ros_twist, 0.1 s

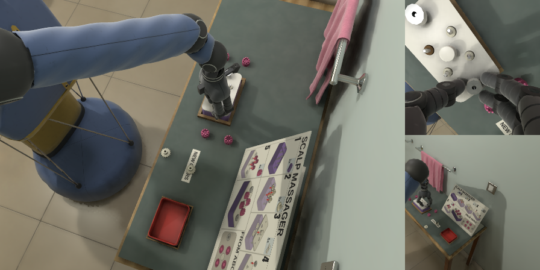R 678 205 86, 1 0 -100, 86 -51 0, 22, tips 0 -23 177, 15 21 179, -15 21 178. Camera 942 -239 1114, -23 30 -93, 87 48 -5

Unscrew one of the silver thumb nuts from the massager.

twist: {linear: {x: -0.004, y: 0.001, z: -0.001}, angular: {x: 0.00, y: 0.01, z: -0.61}}
gripper: {position: 0.022}
thumb: {thumb_x: 0.000, thumb_y: 0.000, thumb_z: 0.000}
index: {index_x: 0.000, index_y: 0.000, index_z: 0.000}
middle: {middle_x: 0.000, middle_y: 0.000, middle_z: 0.000}
